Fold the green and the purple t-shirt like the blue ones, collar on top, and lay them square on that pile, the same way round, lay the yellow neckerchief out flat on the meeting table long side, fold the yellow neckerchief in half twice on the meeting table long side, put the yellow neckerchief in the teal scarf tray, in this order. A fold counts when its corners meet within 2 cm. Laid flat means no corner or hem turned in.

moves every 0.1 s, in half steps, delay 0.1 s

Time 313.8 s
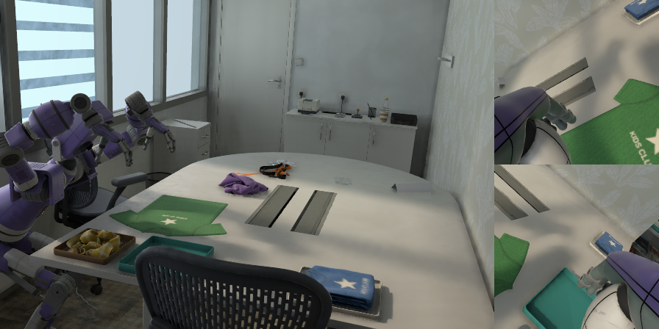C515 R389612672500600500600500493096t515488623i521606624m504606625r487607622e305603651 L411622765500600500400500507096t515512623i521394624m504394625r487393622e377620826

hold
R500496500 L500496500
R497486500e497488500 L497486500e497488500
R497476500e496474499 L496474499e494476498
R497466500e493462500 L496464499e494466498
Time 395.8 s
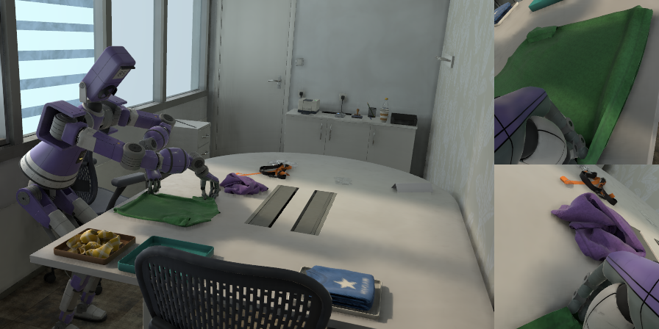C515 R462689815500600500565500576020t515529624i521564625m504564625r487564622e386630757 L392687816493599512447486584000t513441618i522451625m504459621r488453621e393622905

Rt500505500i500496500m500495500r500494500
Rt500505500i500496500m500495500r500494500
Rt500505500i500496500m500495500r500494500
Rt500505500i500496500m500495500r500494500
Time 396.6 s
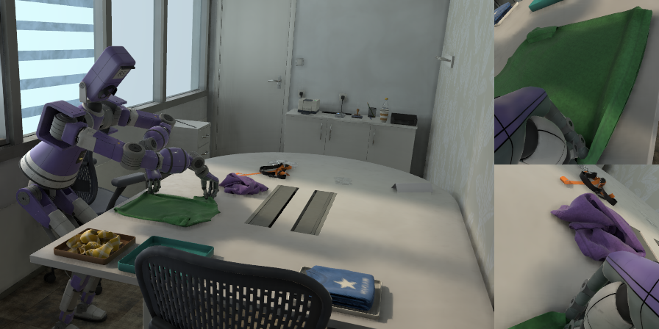C515 R462688815500600500565500576000t515538626i521554626m504552626r487548622e386630757 L392687816493599512447486584000t513441618i522451625m504459621r488453621e393622905

R497488493t501512496m501495498 L501494496502500501500
R496472488500502500500t502520493i499489496m501493497 L499488492
R496458485500504500500t503526489i498486494m501491495 L498484489503500502500
R496456482500504500500i498486494 L498484489
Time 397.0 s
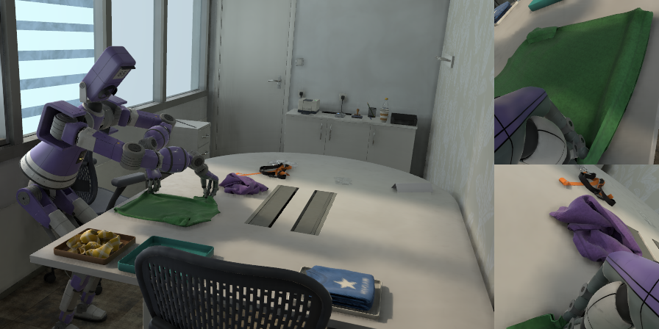C515 R462686814500600500565500576000t515538626i522552626m504550627r487547621e386629754 L392686815492599513447485583000t513441618i522451625m504459621r488453621e394622904

R496458482502504501500 L498486489503500502500
R492462480502504501500 L496486488
R492464477t502525490 L498486486502502501500
R490466473500502500500 L496488485503502502500e517488480
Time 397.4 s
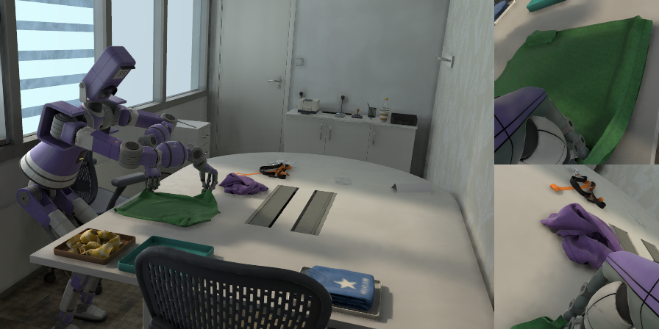C515 R460676810500600500568500573000t515540625i522552626m503550626r487547621e385626747 L392683813491598515447483583000t513441618i522451625m504459621r488453621e397620900

R489468470500504500500 L496490485
R490470466 L496490485502502501500
R489472463500502500500 L494490484502502501500
R491472461500504500500e491482461 L497490483502502501500
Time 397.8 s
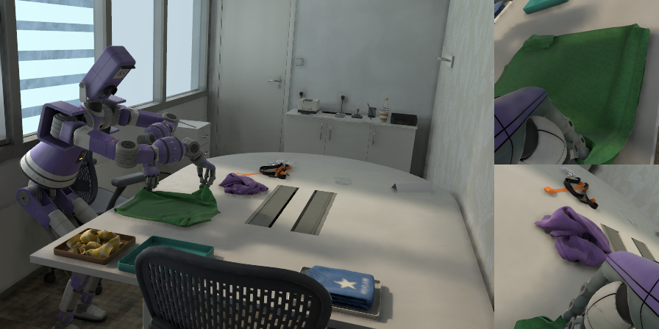C515 R458670804501600500570500572000t515540625i522552626m503550626r487547621e384623739 L391680810490598516448481583000t513441618i522451625m504459621r488453621e400619896

R488474458 L497492483502502501500
R488478455499502502500 L496492482502502501500
R487480452500504503500 L493494483503502502500
R488482455 L496494485
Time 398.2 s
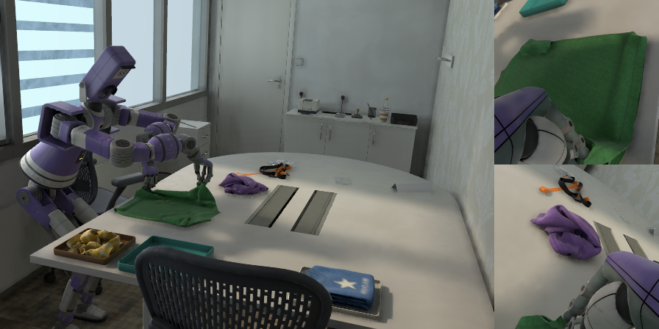C515 R456664795501600500571500570000t515540625i522552626m503550626r487547621e381620730 L390678806489598518450479584000t513441618i522451625m504459621r488453621e403618891

R491488464500502500500 L498496489
R493494478 L499498492
hold
hold
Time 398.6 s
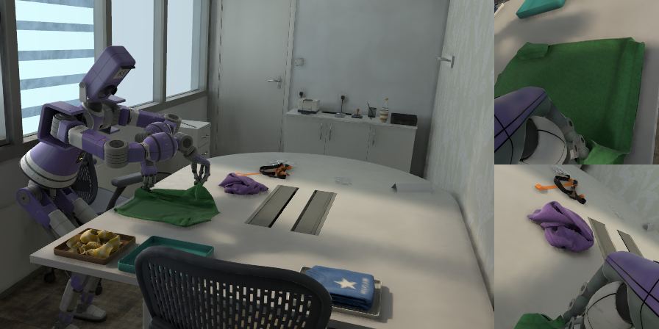C515 R453661786500600500573500569000t515540625i522552626m503550626r487547621e378619724 L389677803489598519451478584000t513441618i522451625m504459621r488453621e404618887

hold
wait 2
R501500498
R499506492500502500500 L498502496
R496512482 L497504493500502500500
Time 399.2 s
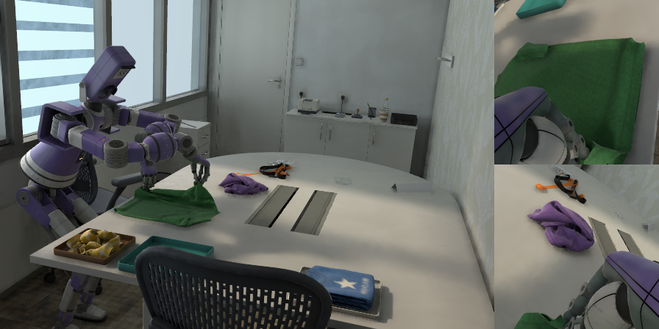C515 R453661786500600500573500569000t515540625i522552626m503550626r487547621e378619724 L389677803489598519451478584000t513441618i522451625m504459621r488453621e404618887

R491520471500504500500 L495504489
R489526463500504500500 L495506487500502500500
R489528460500504500500 L496508485498502499500
R489528460500504500500e478506472 L496510485498502499500
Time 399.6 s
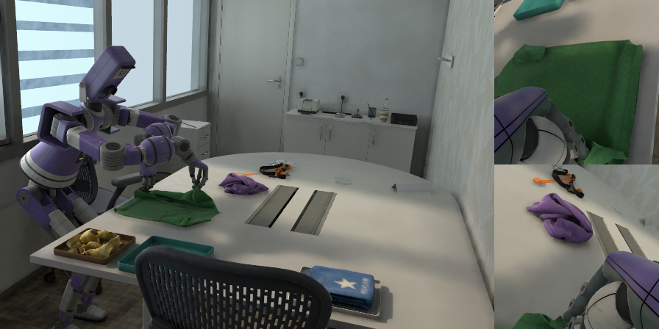C515 R452664781500600500574500567000t515540625i522552626m503550626r487547621e374622720 L388678801489598519451478585000t513441618i522451625m504459621r488453621e405619885

R488528465500504500500 L496508485498502499500
R490528466500504500500 L496508485
R488530465500504500500 L495510487498502499500
R487530464499504502500 L495510487498504499500
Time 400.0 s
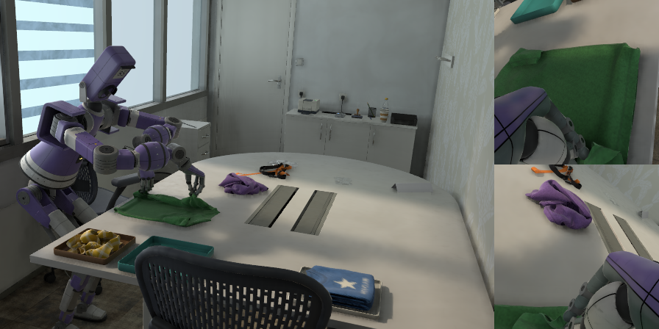C515 R449670773500600500576500565000t515540625i522552626m503550626r487547621e369624714 L387680798490598518452479585000t513441618i522451625m504459621r488453621e406621881

R488530465499504502500 L493510485
R491532464500504500500 L494512484498502499500e504506483
R491532464 L496512485497502498500e502506487
R491530464500502500500 L496512485e501510488
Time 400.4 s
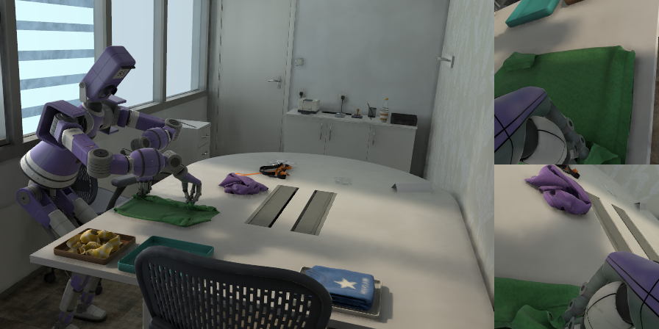C515 R446678764500600500578500562000t515540625i522552626m503550626r487547621e365627710 L386683794491598518454480587000t513441618i522451625m504459621r488453621e407623878

R494524471500504500500 L495510487496500499500e500510490
R496520478 L494508491
R498512489
L500502500
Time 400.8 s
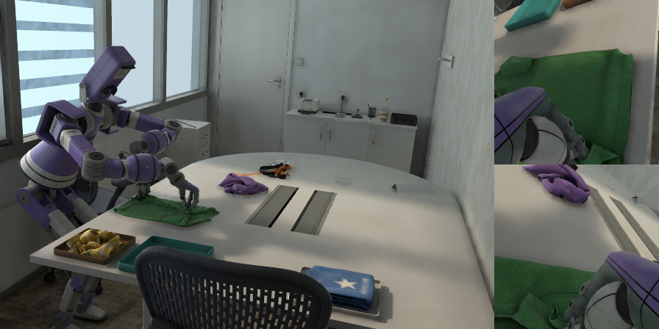C515 R445683758500600500580500561000t515540625i522552626m503550626r487547621e361629708 L385685791492598515454483587000t513441618i522451625m504459621r488453621e407625876

hold
hold
hold
R503488507
R506478516 L500498497
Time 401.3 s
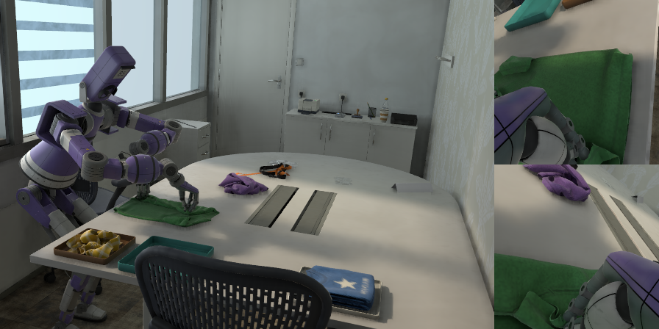C515 R445684757500600500580500561000t515540625i522552626m503550626r487547621e361629708 L385685791492599515454483587000t513441618i522451625m504459621r488453621e407625876

R509468529
R511464537 L500498497
R513462541 L498498499
R513464544 L498498499
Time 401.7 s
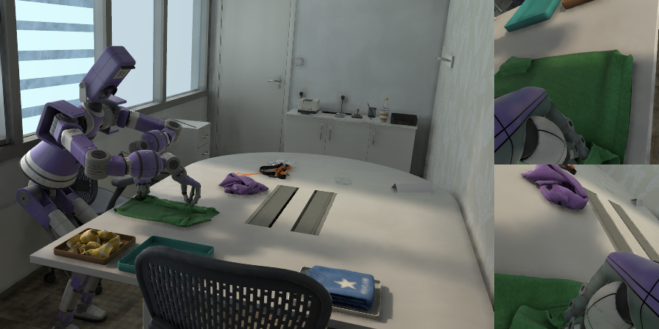C515 R446677763500600500580500561000t515540625i522552626m503550626r487547621e364627710 L385685791492599515454483587000t513441618i522451625m504459621r488453621e407625875

R513468544e527482521 L500498497
R512472545 L498498496
R515476552500502500500 L498498496
R517480559500506500500 L497498498
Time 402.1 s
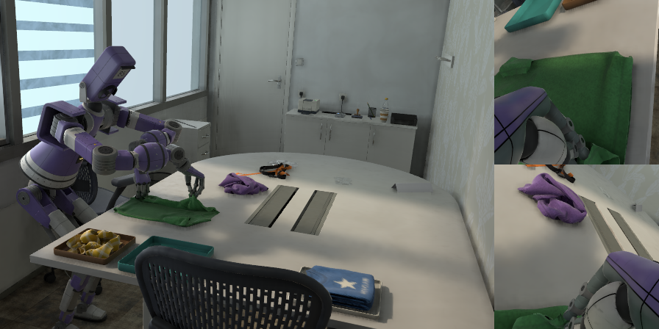C515 R449670772500600500580500561000t515540625i522552626m503550626r487547621e370624715 L385684790492599515454483587000t513441618i522451625m504459621r488453621e407625874

R521482564500506500500 L497498498
R519486560500506500500 L498498496
R516490550501506498500 L498498496
R510494534501506498500 L498498496
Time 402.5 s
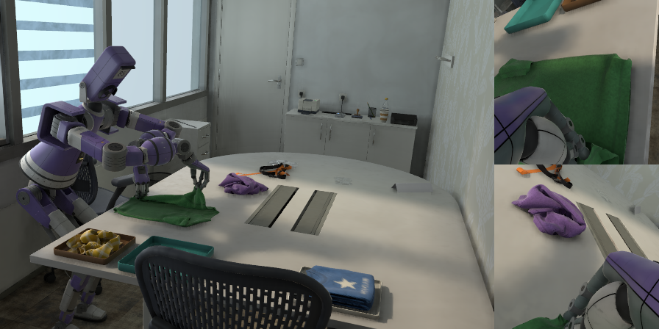C515 R454666786500600500582500557000t515540625i522552626m503550626r487547621e377622724 L384684790492599515454483587000t513441618i522451625m504459621r488453621e407625873

R503500507500508500500 L496500495
R494508481500510500500e492496484 L495502494
R484520460500510500500 L496502492
R481528447500510500500 L496502492
